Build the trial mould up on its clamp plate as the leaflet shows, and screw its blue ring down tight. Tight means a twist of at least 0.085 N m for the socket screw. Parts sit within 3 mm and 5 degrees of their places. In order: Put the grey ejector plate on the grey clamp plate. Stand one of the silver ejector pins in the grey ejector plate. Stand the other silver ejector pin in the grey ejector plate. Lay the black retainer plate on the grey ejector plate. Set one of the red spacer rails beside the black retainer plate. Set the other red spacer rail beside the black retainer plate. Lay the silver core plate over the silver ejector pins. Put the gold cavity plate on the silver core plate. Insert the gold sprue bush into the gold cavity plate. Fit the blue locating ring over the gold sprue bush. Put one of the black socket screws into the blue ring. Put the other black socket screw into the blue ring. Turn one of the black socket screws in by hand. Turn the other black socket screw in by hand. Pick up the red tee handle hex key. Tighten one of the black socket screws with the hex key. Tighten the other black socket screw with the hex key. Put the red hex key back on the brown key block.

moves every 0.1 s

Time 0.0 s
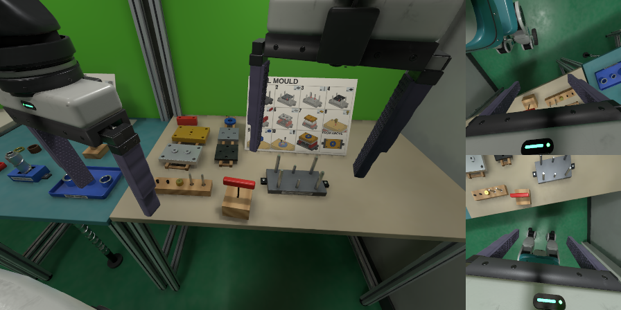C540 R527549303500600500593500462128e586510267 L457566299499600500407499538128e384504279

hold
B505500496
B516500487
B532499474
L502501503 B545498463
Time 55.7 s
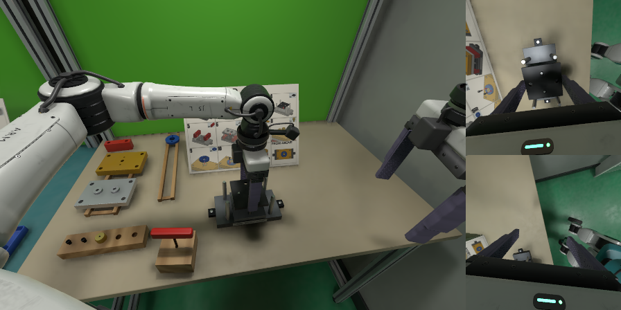C540 R578579305499600500478500402128e619521243 L513613338501600499514499401096e439540326

L499511500
L500510500
L500511500
L500512500
L500512500
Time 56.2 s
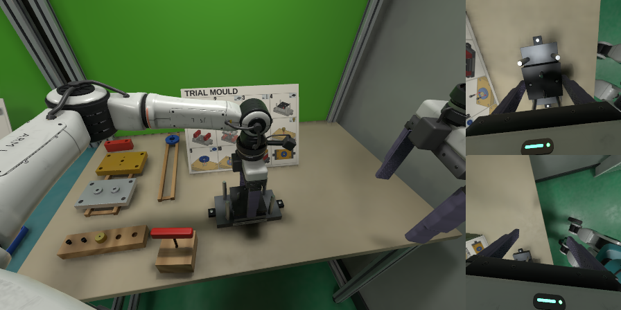C540 R578579305499600500478500402128e619521243 L513621338500600499514499401096e439544326

L501510500
L501506500
L501503500
hold
hold
L500499500
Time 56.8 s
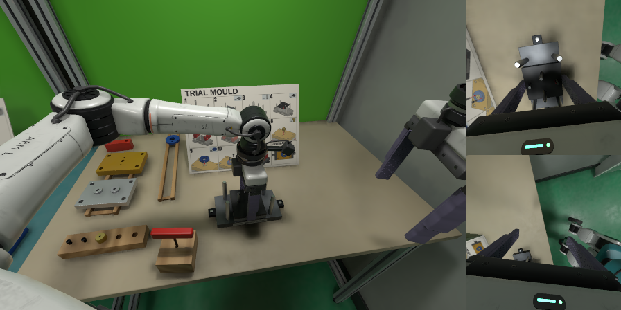C540 R578579305500600500478500402128e619521243 L513624338500600499514499401096e439545326

hold
hold
hold
L500498500
hold
hold
hold
L500498500500500500514
L500500500500500500512
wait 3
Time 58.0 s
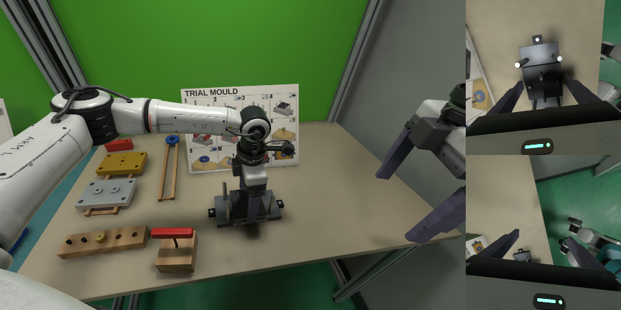C540 R578579305500600500478500402128e619521243 L513624338500600499514499401108e439545326

hold
hold
L500496500
L500489500
L500474499
L500459499
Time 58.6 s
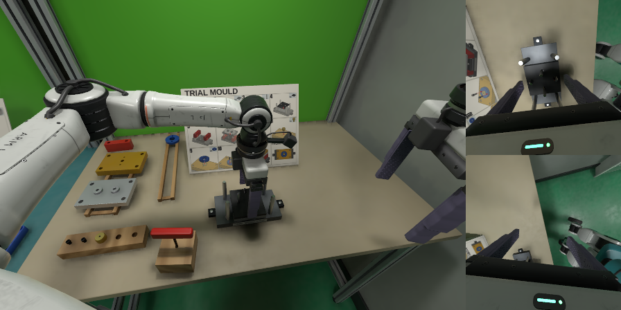C540 R578579305499600500478500402128e619521243 L513616338501600499514499401108e439543326

L499450500500499500500
L497448503500498499504
L489454510499495498500
L479463518499492496500
L470475523499488494500
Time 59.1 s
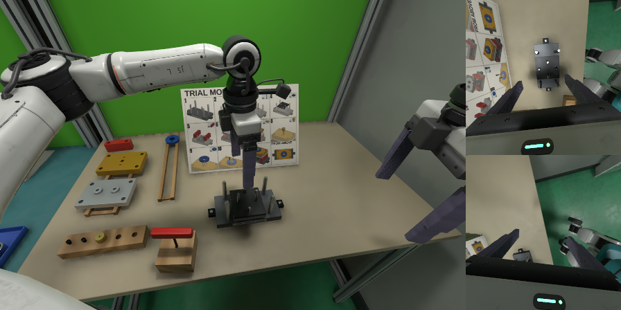C540 R578579305499600500478500402128e619521243 L506592344506600499524498403112e432533325

L463486526499486493500
L460495529499485493500
L460500530499484492500
L461503531500484492504e463506485
L461506530501484492500
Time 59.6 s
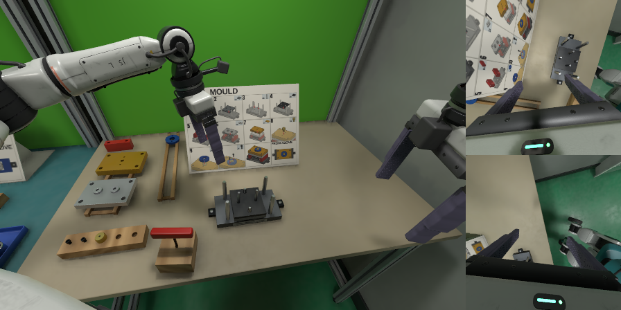C540 R578579305499600500478500402128e619520243 L485590360521598502550491414112e411535318

L461506530502485493500
L461506531502485493500
L461505531503485493500
L461505532503484493500
L461504532504484493500
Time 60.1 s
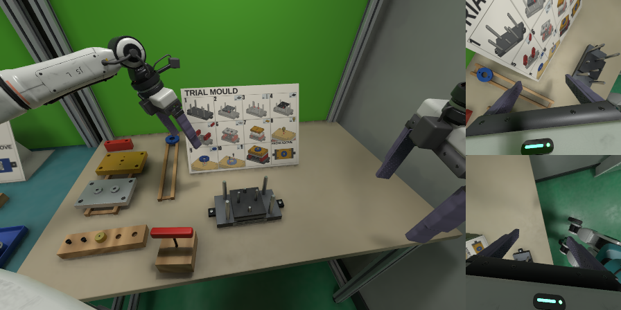C540 R578579305499600500478500402128e619521243 L463593377532594514571485432116e396540310

L460504531504485493500
L459503531505485493505
L459503532505485494504
L459504533506485494500e490501490
L459504533506485494505
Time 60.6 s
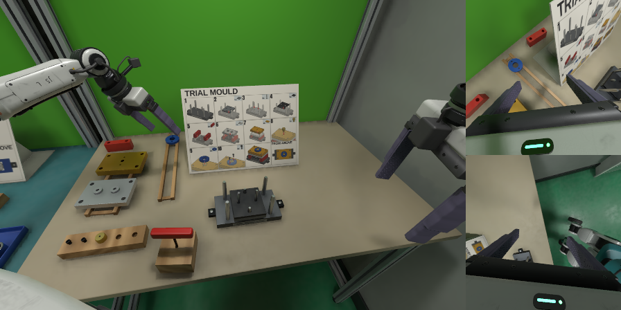C540 R578580305499600500478500402128e619521243 L441595394537587532586481452121e389543303

L459503533506486495500
L460503532506486496500
L466501527506488497500
L473500520505491498500
L481500514504493499500
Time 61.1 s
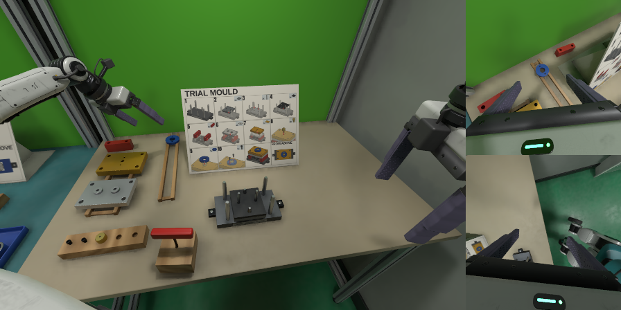C540 R578580305499600500478500402128e619521243 L422596409535581548593478470121e388544302

L487501509503495499500
L491501506502497499500
L494501504501498500500
L497500503
L499500501
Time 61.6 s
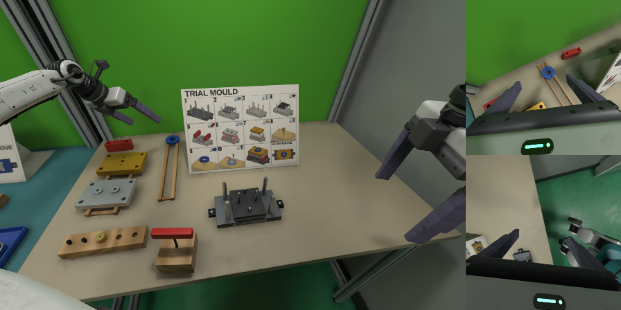C540 R578580305499600500478500402128e619521243 L418597411533579551594478473121e387545302

hold
hold
L499501500500499500500
L491504501500496501500
L480508501501493503500
L464513503501488506500
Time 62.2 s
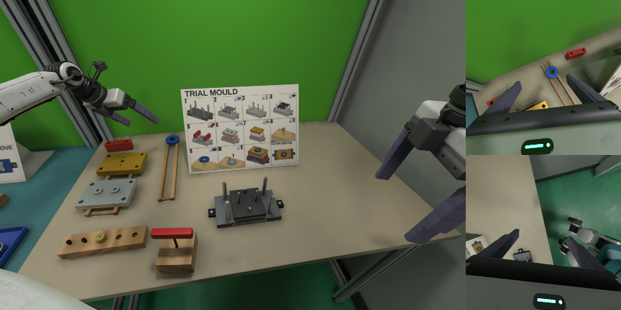C540 R578580305499600500478500402128e619521243 L414598411529580553596480479121e386545300

L451518506500484508500
L446521507499482509500
L446523506499482509500
L455521504500484508500
L466518503500488507500
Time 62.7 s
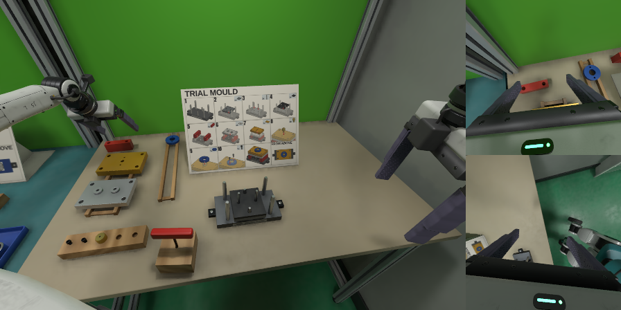C540 R578580305499600500478500402128e619521243 L387609414499582557599495509121e387547301

L478514502500492505500
L487511501500495502500
L493508501
L498506501500499501500
hold
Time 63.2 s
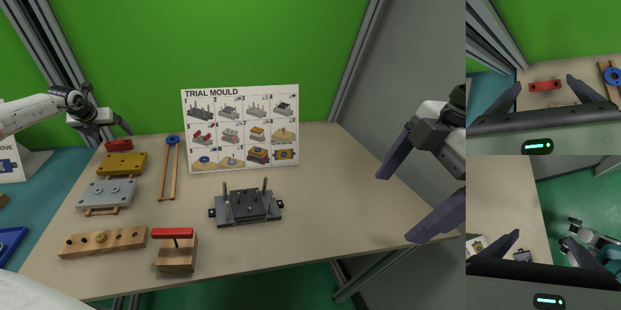C540 R578580305500600500478500402128e619521243 L380615415490582556598499518121e388548302

L500501500
hold
hold
L501507501e502498502
L501514501
